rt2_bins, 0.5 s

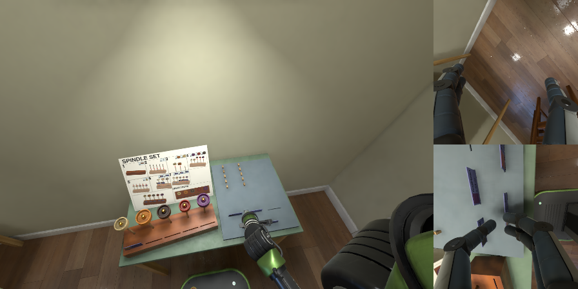R 325 -194 877, 20 -13 -97, -98 -3 -20, 11, tips 0 -24 145, 12 4 144, -12 4 144. L 112 748 827, 30 29 -91, -71 -57 -42, 126, tips 0 75 145, 12 -74 147, -12 -74 147. Base. Head -9 49. Camera 108 -11 1717, 65 -10 -75, -15 -99 0

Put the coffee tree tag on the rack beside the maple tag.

0 127 129 107 128 128 128 231 128 128 128 128 128 128 128 128 128 128 128 128 128 128 128 0 128 128 128 128 128 128 128 128 128 128 128 128 128 128
